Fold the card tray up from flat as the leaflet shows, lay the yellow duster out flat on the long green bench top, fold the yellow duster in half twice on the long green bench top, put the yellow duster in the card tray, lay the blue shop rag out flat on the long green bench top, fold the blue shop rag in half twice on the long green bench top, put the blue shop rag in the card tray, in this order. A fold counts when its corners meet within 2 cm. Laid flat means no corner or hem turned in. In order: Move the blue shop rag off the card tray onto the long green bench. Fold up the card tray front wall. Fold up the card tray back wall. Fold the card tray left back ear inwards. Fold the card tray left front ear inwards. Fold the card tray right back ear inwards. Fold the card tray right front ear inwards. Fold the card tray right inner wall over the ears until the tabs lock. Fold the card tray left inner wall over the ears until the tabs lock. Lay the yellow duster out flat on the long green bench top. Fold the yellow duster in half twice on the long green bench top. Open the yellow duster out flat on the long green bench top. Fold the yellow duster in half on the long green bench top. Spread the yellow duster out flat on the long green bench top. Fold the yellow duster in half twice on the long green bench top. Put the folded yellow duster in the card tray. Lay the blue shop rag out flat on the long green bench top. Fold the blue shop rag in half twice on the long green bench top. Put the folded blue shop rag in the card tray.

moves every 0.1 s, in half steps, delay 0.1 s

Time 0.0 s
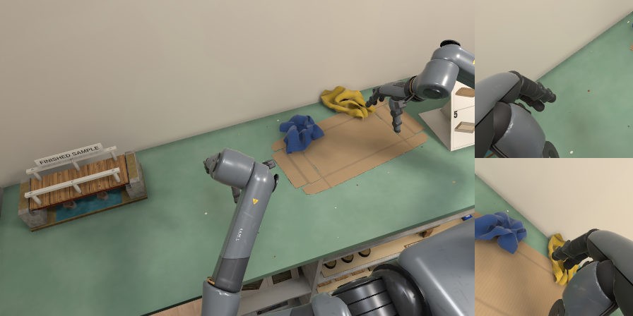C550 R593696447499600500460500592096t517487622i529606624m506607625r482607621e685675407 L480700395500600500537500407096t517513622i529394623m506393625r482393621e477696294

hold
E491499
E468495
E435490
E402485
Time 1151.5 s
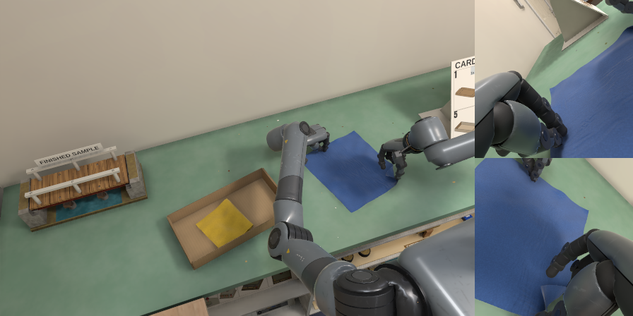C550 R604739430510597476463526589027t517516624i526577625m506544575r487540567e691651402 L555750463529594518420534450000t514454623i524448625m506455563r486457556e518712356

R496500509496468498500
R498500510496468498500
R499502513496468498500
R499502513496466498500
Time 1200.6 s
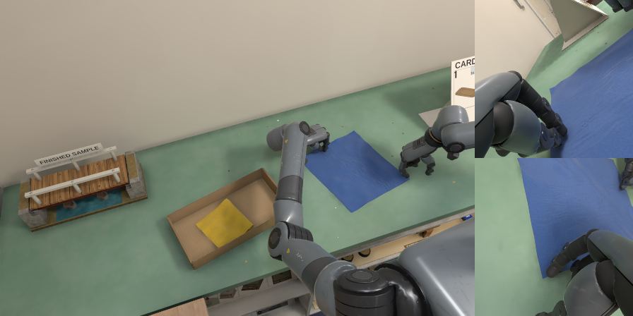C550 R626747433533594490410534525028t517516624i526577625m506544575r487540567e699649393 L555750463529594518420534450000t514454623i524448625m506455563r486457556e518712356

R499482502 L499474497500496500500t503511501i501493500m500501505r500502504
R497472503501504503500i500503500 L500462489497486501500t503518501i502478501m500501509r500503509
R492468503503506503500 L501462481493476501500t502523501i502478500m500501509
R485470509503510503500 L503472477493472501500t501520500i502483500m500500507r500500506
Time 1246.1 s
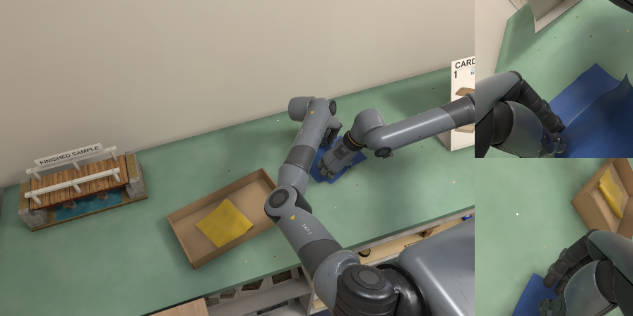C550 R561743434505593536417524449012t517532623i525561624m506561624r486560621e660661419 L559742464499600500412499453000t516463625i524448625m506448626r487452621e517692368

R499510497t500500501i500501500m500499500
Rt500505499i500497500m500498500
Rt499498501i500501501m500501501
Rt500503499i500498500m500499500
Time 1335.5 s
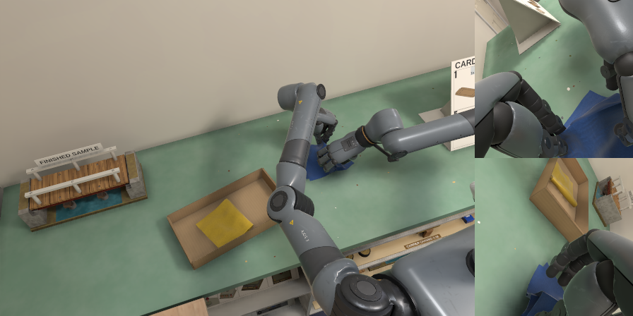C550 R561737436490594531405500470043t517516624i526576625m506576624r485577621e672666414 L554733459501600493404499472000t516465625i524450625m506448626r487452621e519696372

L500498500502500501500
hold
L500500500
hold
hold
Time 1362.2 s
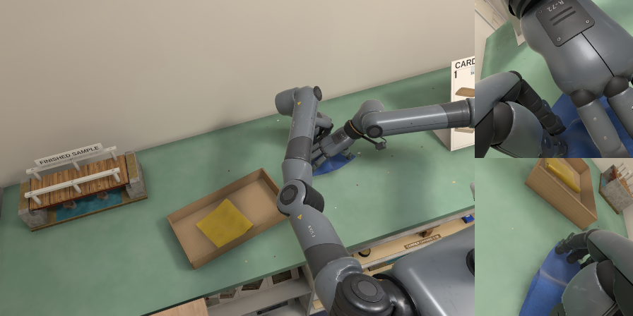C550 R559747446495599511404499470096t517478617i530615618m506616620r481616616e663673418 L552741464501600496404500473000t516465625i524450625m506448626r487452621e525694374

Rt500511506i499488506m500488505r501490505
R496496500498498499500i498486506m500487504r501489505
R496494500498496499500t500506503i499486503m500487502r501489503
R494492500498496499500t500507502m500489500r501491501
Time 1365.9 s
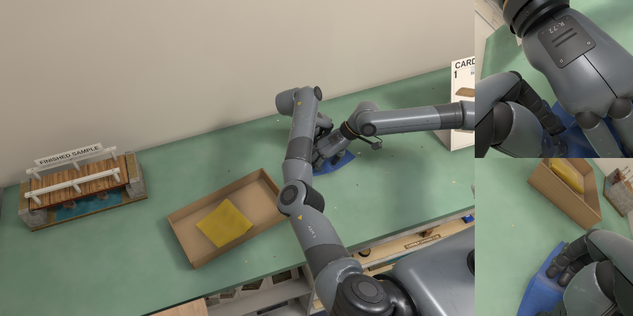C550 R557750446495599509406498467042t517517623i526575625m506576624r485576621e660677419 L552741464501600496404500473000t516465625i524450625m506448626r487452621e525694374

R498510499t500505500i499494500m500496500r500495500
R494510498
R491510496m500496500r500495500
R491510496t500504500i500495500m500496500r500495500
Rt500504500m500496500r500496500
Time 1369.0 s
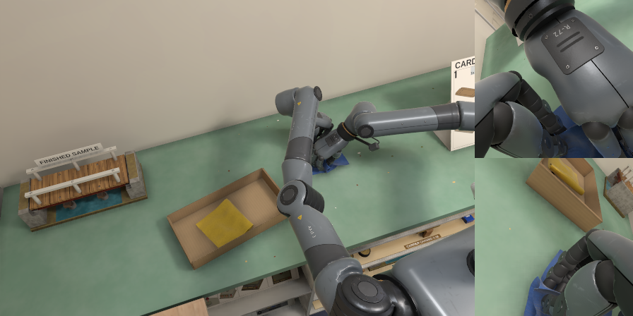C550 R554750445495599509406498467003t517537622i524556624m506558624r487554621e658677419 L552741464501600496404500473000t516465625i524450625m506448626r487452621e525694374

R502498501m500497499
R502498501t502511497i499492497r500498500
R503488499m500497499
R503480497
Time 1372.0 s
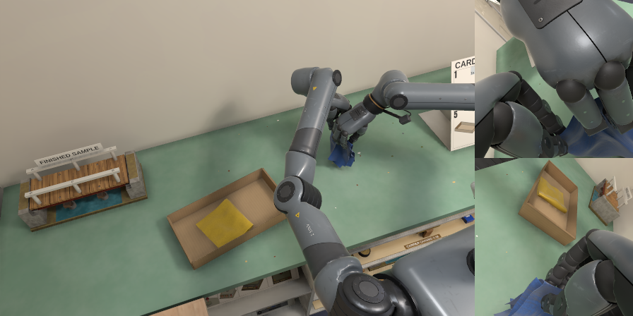C550 R570720443497600509405500468001t516538623i524554625m506556624r487553623e673663413 L563719462500600497404499471000t516465625i524450625m506449626r487452621e523690374

R514490497r500496498e512488492 L513492499
R507494499 L507496499
R503498499
hold
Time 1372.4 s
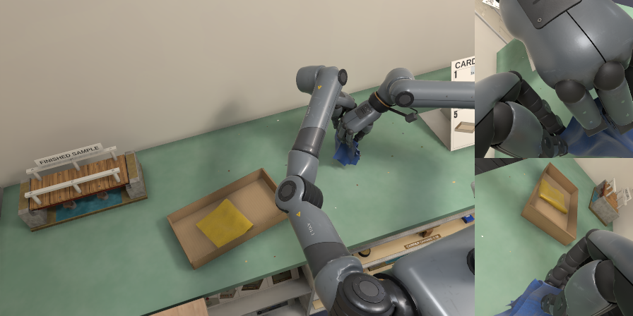C550 R572718443497600509405500468001t516537623i524554625m506556624r487553622e676661411 L566718461500600497404500471000t516465625i524450625m506449626r487452621e523690374

hold
hold
hold
hold
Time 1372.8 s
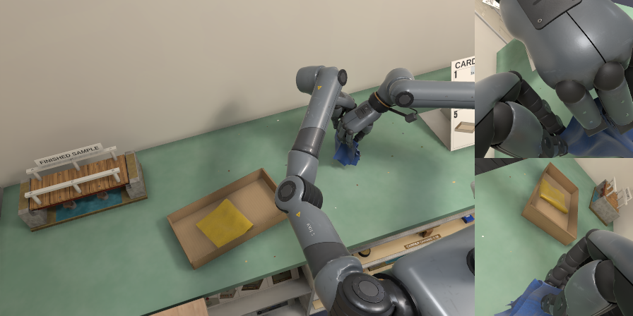C550 R572719443497600509405500468001t516537623i524554625m506556624r487553622e676662411 L566718461501600497404500471000t516465625i524450625m506449626r487452621e523690374

hold
hold
hold
hold
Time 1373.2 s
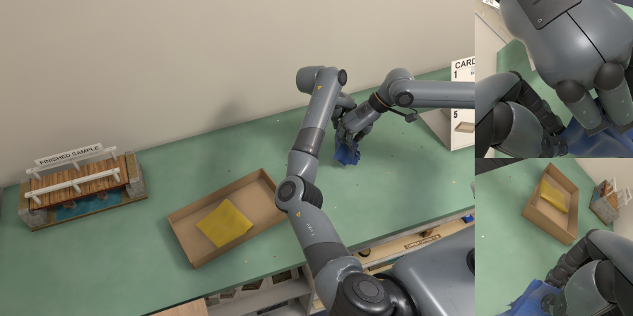C550 R572719443497600509405500468001t516537623i524554625m506556624r487553622e676662411 L566718461501600497404500471000t516465625i524450625m506449626r487452621e523690374

hold
R499498497
R492498494 L493500497
R483498489 L482498490
R474496485 L472498484
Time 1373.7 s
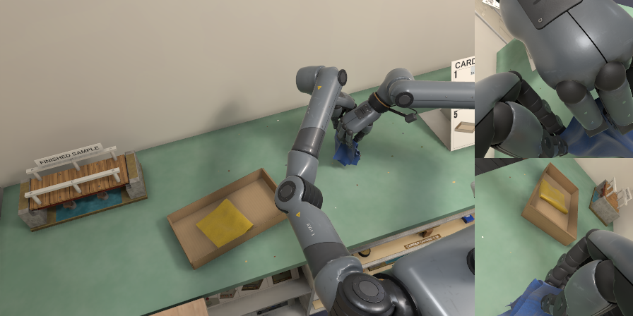C550 R572718442497600509405500468001t516537623i524554625m506556624r487553622e676662412 L565718461501600497404500471000t516465625i524450625m506449626r487452621e523690374

R467496480 L467498480
R465496479 L463498478
R465494479 L463498478
R465494479 L465498479
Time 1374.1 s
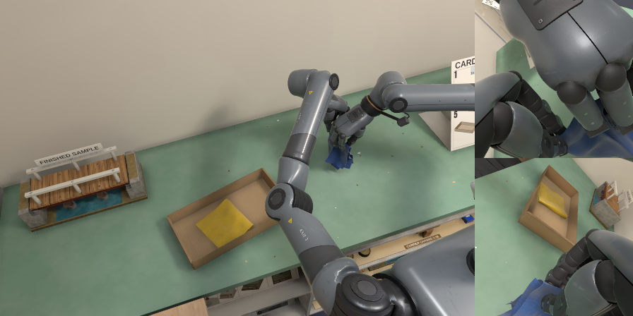C550 R565718439497600509405501468001t516537623i524554625m506556624r487553622e672662413 L559717457501600497404500471000t516465625i524450625m506449626r487452621e517694371

R465496479e476492505 L465500479
R465498479 L464500478e466508482
R465498479 L462500478
R465500481502502501500 L464500478
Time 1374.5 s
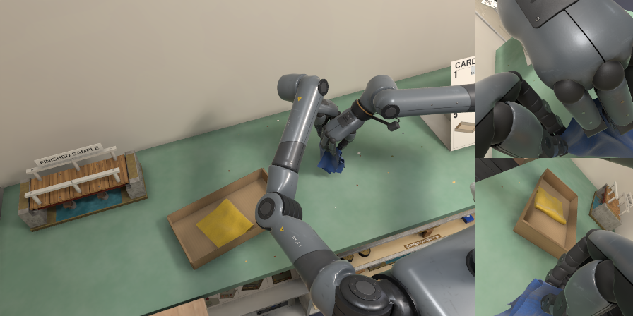C550 R558717434498600509405501468001t516537623i524554625m506556624r487553622e666660415 L551717453501600497404500471000t516465625i524450625m506449626r487452621e510697368

R465504479 L466504477
R467504480 L465504479
R467504480 L465506479
R467504480 L466506477
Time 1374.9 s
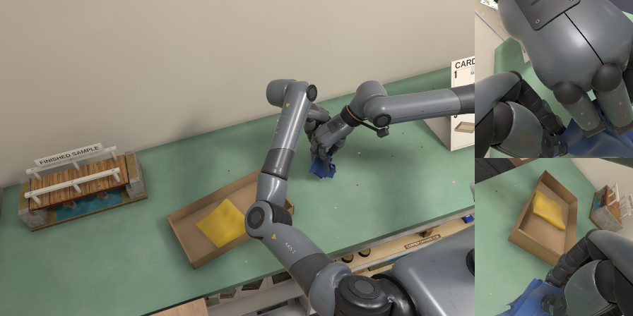C550 R550718430498600510405501469001t516537623i524554625m506556624r487553622e660660417 L544718448501600497404500471000t516465625i524450625m506449626r487452621e504699363

R468506478 L466506477
R468508478 L466508477
R472512480499500502500 L472512480499500502500
R492518488 L489518489498500504500
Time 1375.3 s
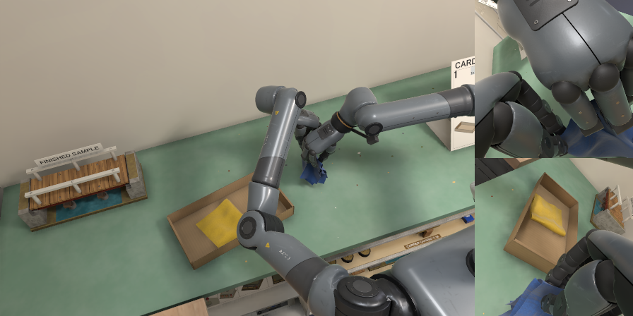C550 R543720425498600510405501469001t516537623i524554625m506556624r487553622e654661418 L536719443501600497404500471000t516465625i524450625m506449626r487452621e499701358

R512526496498500504500e515506500 L512526498498500504500
R527526507500500506500 L528526505498500506500
R535522510499500508500 L536524508498500506500
R537518511497500507500 L537520511498500506500
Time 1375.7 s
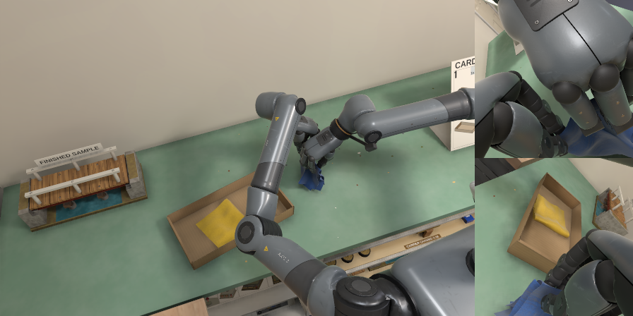C550 R543724424495599509405498469001t516537623i524554625m506556624r487553622e656663418 L537724442498600496404497471000t516465625i524450625m506449626r487452621e499703357

R537516511497500507500 L536516513499500508500
R537514511499500508500 L536514513499500508500
R536514513499500508500 L536516513499500508500
R536514513497500507500 L537516511498500510500
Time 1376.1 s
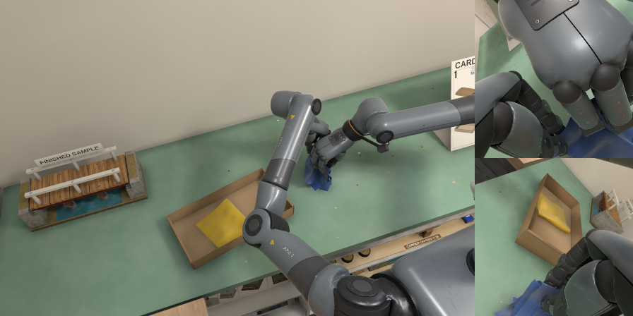C550 R551728427489599507405492469001t516537623i524554625m506556624r487553622e665666417 L545728445493600494405491471000t516465625i524450625m506449626r487452621e504703361

R536516513496500509500 L537516511498500510500
R532516511496500509500e536508487 L533516509496500509500
R529516508497500507500 L528514510499500508500
R524512505498500506500 L523512507500500506500
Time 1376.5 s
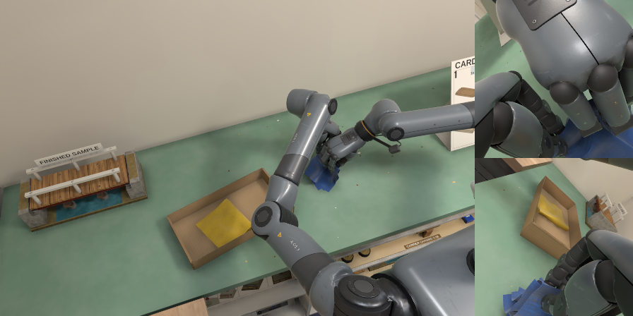C550 R559732430482598505406485469001t516537623i524554625m506556624r487552622e673669414 L552731447485599491406484471000t516465625i524450625m506449626r487452621e509702365

R516508504 L516508504
R508502501499500502500 L508504501499500502500
hold
hold
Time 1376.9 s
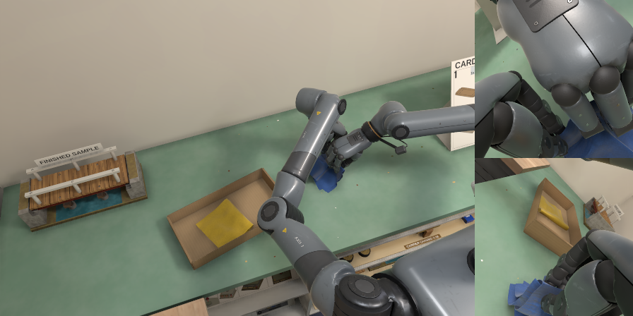C550 R562733430479598504407481469001t516537623i524554625m506556624r487552622e677670412 L556733448482598491406480471000t516465625i524450625m506448626r487452621e512701367

R500500500
hold
R500498500 L498498499
R495490496501500498500 L494490498501500498500
R490480494502498494500 L489480495502498494500
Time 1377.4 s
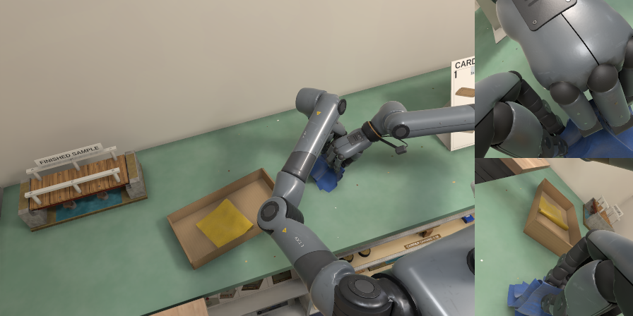C550 R562733431479598503407481469001t516537623i524554625m506556624r487552622e677670412 L556733448482598491406480471000t516465625i524450625m506449626r487452621e512701367

R484470491505496493500 L482468492503498493500
R480462490504496491500 L475462492504498491500
R479458489504496491500 L475458492505496489500
R477458488504496491500 L475460492502494490500
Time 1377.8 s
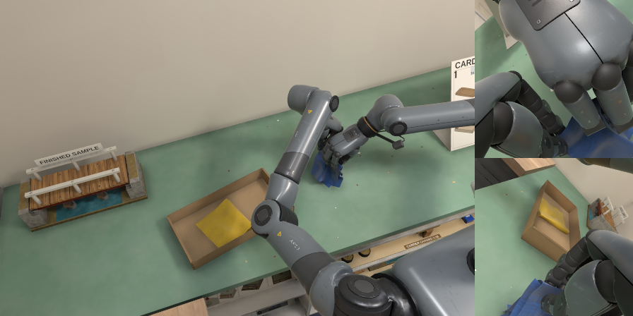C550 R559727429485599505407488466001t516537623i524554625m506556624r487552622e674667414 L552726447489599493406487469000t516465625i524450625m506449626r487452621e509701365

R475462487503494493500e468476509 L470464490501494492500
R469466485503494493500 L464468487503494493500
R465474485502494494500 L458474487502494494500
R460480486502492496500 L456482486502494496500
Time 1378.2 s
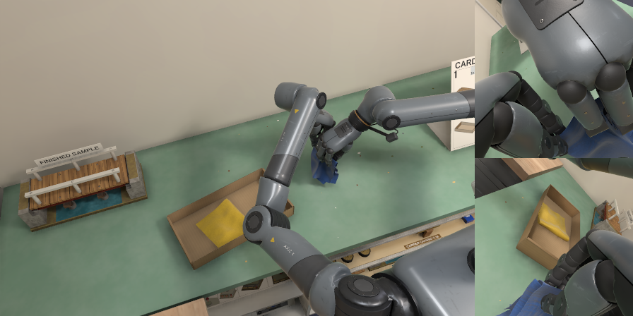C550 R553719426490599507408494462001t516537623i524554625m506556624r487553622e667662416 L545718444495600495407493465000t516465625i524450625m506449626r487452621e503701362

R460482486502492496500r500495498 L456486486502492496500
R460482486503492497500 L456486486501492498500
R459482485503492499500 L455486483501492498500
R459482483501492498500 L456484482501492498500
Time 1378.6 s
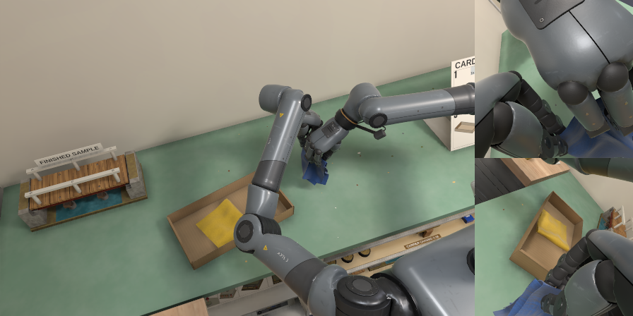C550 R544715423493599508410497457001t516537623i524554625m506556624r487552622e658662418 L536714441497600496409496459000t516465625i524450625m506448626r487452621e498701357

R459484483501492498500e454490502 L455484483501492498500
R459484485503492497500 L457486484502494496500
R459484485503492497500 L457486484502494496500
R459484483501494498500 L457486484501494498500
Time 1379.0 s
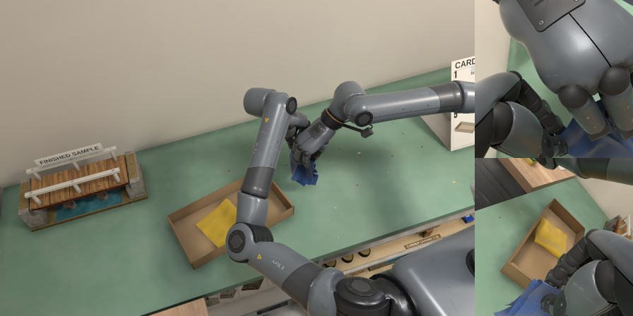C550 R535712420494599509413499451001t516537623i524554625m506556624r487552622e648660419 L527711437500600497411499454000t516465625i524450625m506448626r487452621e493702352

R460488481500496500500 L458490482501494498500
R459492479502496501500 L456494480e478494476
R459498479 L457496478500498500500
R460502477 L458500476
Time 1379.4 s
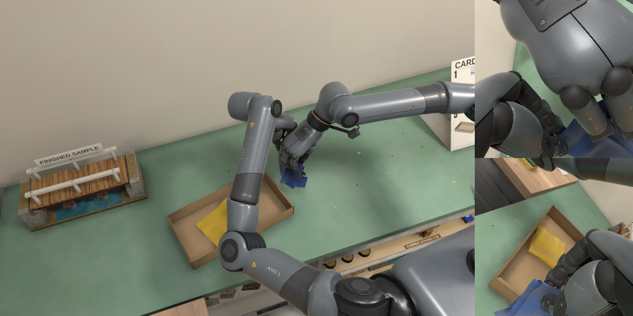C550 R526710416495599509415500448001t516537623i524554625m506556624r487552622e638660418 L517709433501600498413500451000t516465625i524450625m506448626r487452621e489702347

R462502476 L458502476
R462500476e463492491 L458502476
R461500475 L460502477
R461502475 L458502476
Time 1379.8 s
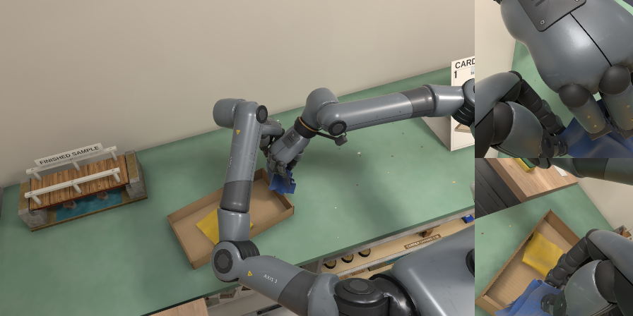C550 R518710411495599509415500448001t516537623i524554625m506556624r487552622e630659417 L508709428501600497413500451000t516465625i524450625m506448626r487452621e485702342

R461502475 L459502474
R462506476 L459506474
R467516480 L464516478
R474526485 L470526483
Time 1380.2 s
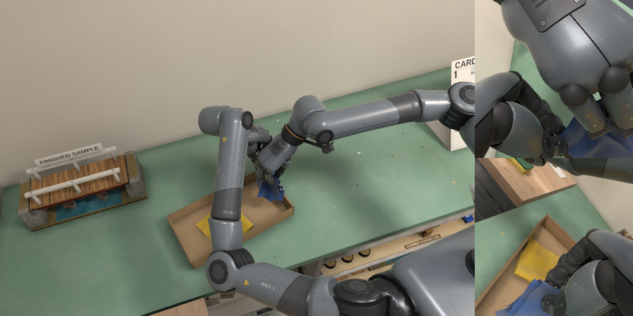C550 R509711406495599509415500448001t516537623i524554625m506556624r487552622e621660415 L499710423501600498413500451000t516465625i524450625m506449626r487452621e482703337

R486534492 L483532493
R496536498e496508500 L494536498
R502530501 L500530500
R503520499 L502522501500500500500
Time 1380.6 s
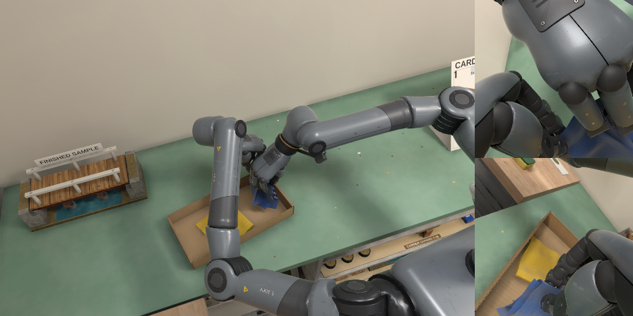C550 R506718404495599509415500448001t516537623i524554625m506556624r487552622e617662414 L496717421501600497413500451000t516465625i524450625m506449626r487452621e481705333

R503512499 L500512500
hold
hold
hold
